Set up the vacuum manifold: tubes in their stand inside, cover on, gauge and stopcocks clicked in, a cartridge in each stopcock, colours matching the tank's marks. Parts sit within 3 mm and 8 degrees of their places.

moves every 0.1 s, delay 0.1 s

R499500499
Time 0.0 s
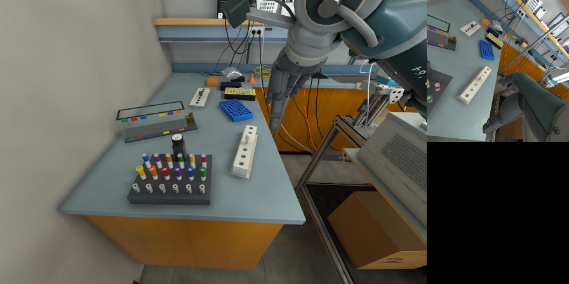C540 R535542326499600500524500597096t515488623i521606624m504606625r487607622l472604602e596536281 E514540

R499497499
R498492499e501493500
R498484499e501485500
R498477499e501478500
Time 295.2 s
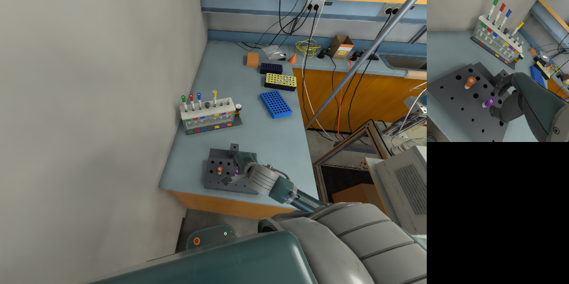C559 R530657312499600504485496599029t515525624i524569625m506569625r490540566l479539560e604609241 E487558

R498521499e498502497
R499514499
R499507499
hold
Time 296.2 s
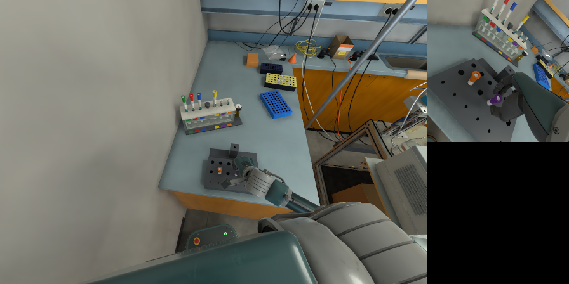C559 R530665312499600504485496599016t515531624i523563625m506562625r490540566l479539560e602610239 E487558

Rt501505499i500498500m500498499r500500498l500501498
Rt501508498i499497499m500496498r500500497l501500497
R499494500r500500497l501501497
R499484500r500500497l501501497
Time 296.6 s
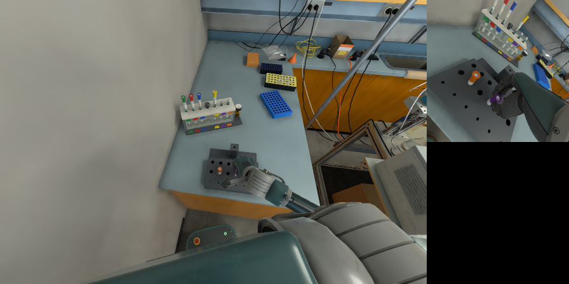C559 R530665312499600504485496599009t516536624i524560625m506559625r490540565l479539558e602610240 E487558

R499475502i500497499r500500497
R498471505r500500497l500500498
R496470517500499500500r500500497l500500498
R493469534500497500500t500506498l500500498
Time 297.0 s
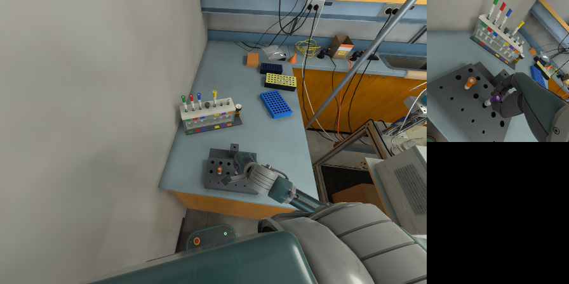C559 R530657313499600504485496599008t516536624i524560625m506558625r490540561l479540555e604609242 E487558

R491471547500495500500r500501497l500501498
R490473552500495500500
R489475553500495500500
R489477553500494500500r500501499l500501499
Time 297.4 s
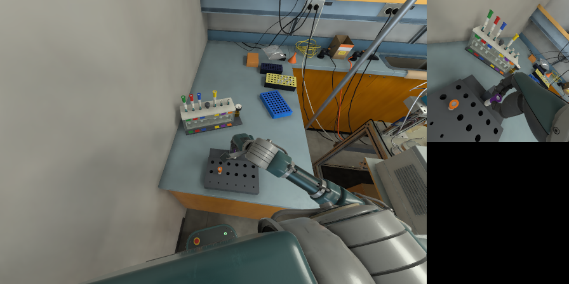C559 R526644333499600503479497598007t516537624i524560625m506558625r490541558l478541552e598611263 E487558

R489478553501493500500
R489479553501493501500
R490480554501493501500r500501499
R489481554501493500500
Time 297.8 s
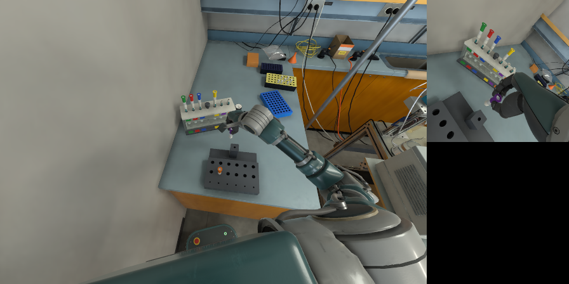C559 R523636352499600503471497596007t516537624i524560625m506558625r490542557l478542551e592610276 E487558

R489481555501494500500
R489482555501494500500
R489484555502494500500
R489485555502494500500
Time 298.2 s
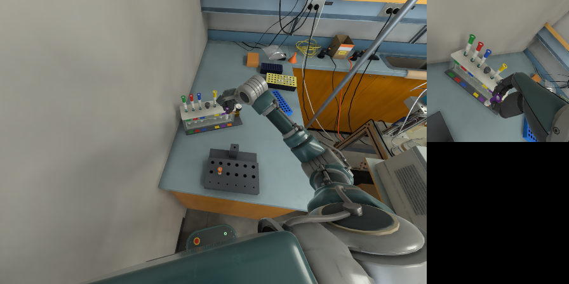C559 R519629375498600503462497592007t516537623i524560625m506558625r490542556l478542551e582606293 E487558

R489487555501494500500
R489489556501495500500
R490492551501496500500
R492496543
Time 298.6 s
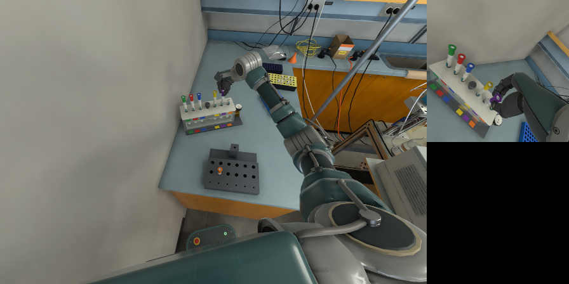C559 R514623401497600503454496588007t516537623i524560625m506558625r490542556l478542551e564596311 E487558

R494498530502499500500
R496500517
R498500507
R499500502
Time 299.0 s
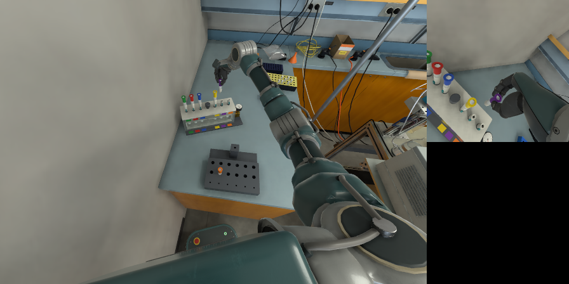C559 R512622412497600504452495587007t516537623i524560625m506558625r490542556l478542551e557590315 E487558

R500500500
hold
hold
hold
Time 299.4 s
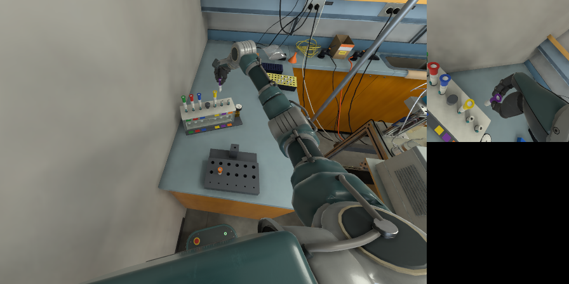C559 R512622413497600504452495588007t516537623i524560625m506558625r490542556l478542551e557590316 E487558

hold
hold
R499499497
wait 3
R501500489499500500500
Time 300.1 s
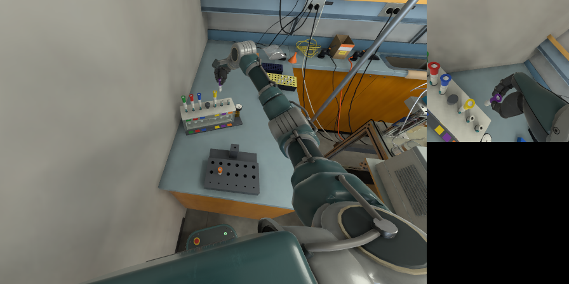C559 R512622413497600504452495588007t516537623i524560625m506558625r490542556l478542551e557591315 E487558

R503500480
R505502475498499500500
R505503477
R503505483
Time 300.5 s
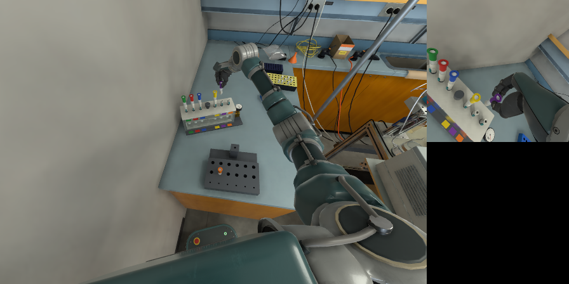C559 R514623406497600503451496587007t516537623i524560625m506558625r490542556l478542551e563595311 E487558

R501505489499500500500
R499504494
R499503496
R499504498
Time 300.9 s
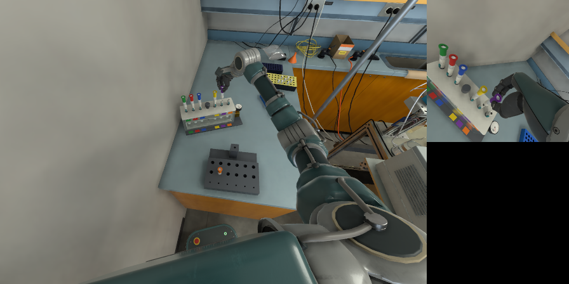C559 R515625403497600502452497587007t516537623i524560625m506558625r490542556l478542551e565597310 E487558

R500505498
R499506498
R499505498
hold
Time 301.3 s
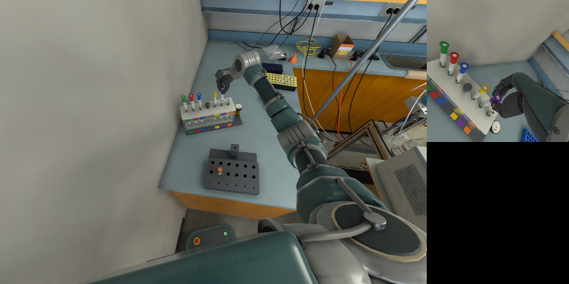C559 R515628402497600501451497587007t516537623i524560625m506558625r490542556l478542551e565598309 E487558

R499500499
hold
hold
R499503498
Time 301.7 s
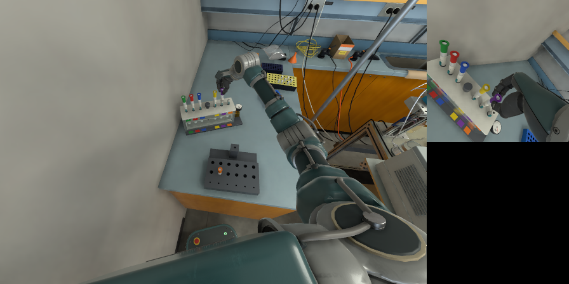C559 R515628402497600501451497587007t516537623i524560625m506558625r490542556l478542551e565598309 E487558

R499506498
R499506498
hold
hold
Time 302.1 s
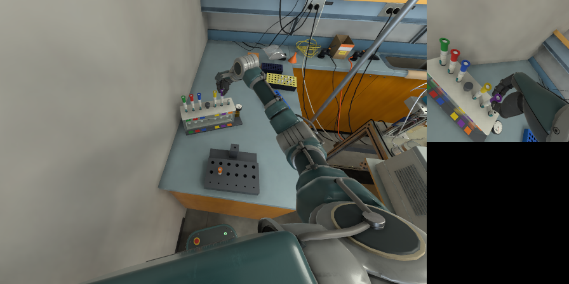C559 R515630402497600502451497587007t516537623i524560625m506558624r490542556l478542551e565598309 E487558

Rt499503499i500499500m500498500
Rt500499500i500499500m500499500
Ri500501500m500501500
Rt500498500i500502500m500502500
Rt500498500i500503500m500503500
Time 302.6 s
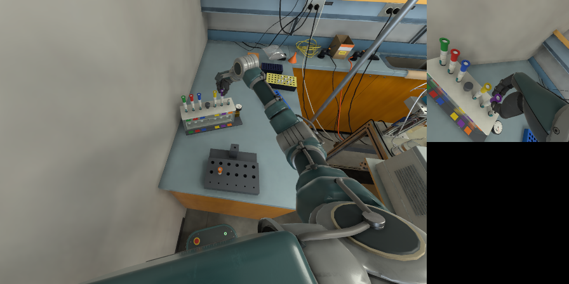C559 R515630402497600501451497587009t516535624i524560625m506559625r490542556l478542551e565598309 E487558

Rt500497500i500503500m500503500
Rt500492500i500507500m500508500r500500503l501498502
Rt500492500r500499504l500499502
Rt500493501m500506501r500497504l500498505
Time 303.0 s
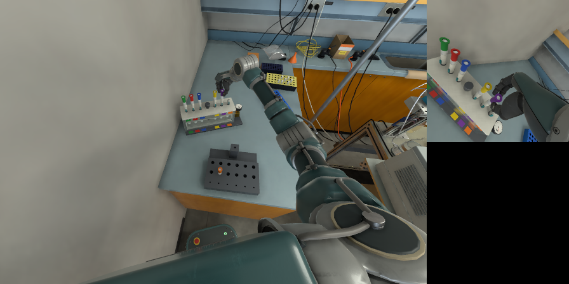C559 R515630402497600501451497587021t515530624i524566625m506565625r490542558l479541552e565598309 E487558

Rr500499505l500499505
R500493498m500501500r500499505l500499503
R500483498r500501503l500500502
R499478489500501500500r500500502l501500502
